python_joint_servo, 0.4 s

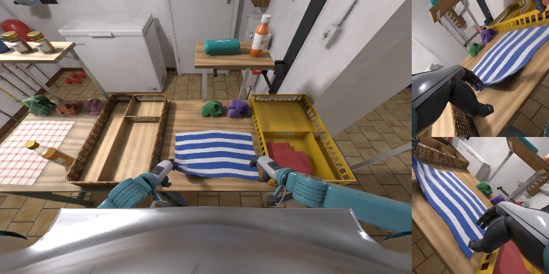R joints 6 66 -57 135 -5 -51 71, 291 -208 103, 6 11 -99, 96 25 9, 41, tips 15 19 124, 21 75 125, 4 75 125. L joints -20 32 -30 135 -4 -60 33, 277 141 94, 5 -10 -99, -97 25 -8, 51, tips 15 -15 125, 21 -81 125, 4 -80 125. Torso joints 419. Base. Head 0 57. Camera 105 0 662, 54 0 -84, 0 -100 0
right.servo_j([0.096, 1.153, -0.998, 2.359, -0.090, -0.882, 1.241])
right.gripper.move(0.041)
right.move_thumb(0.015, 0.019, 0.124)
right.move_index(0.021, 0.075, 0.125)
right.move_middle(0.004, 0.075, 0.125)
left.servo_j([-0.345, 0.553, -0.524, 2.356, -0.068, -1.047, 0.581])
left.gripper.move(0.051)
left.move_thumb(0.015, -0.015, 0.125)
left.move_index(0.021, -0.081, 0.125)
left.move_middle(0.004, -0.080, 0.125)
torso.move(0.419)
base.move(0.000, 0.000, 0.000)
head.move(0.001, 1.000)

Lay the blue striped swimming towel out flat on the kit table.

left.servo_j([-0.432, 0.582, -0.513, 2.317, -0.094, -0.961, 0.604])
left.gripper.move(0.073)
left.move_thumb(0.015, -0.005, 0.125)
left.move_index(0.021, -0.091, 0.125)
left.move_middle(0.004, -0.093, 0.124)
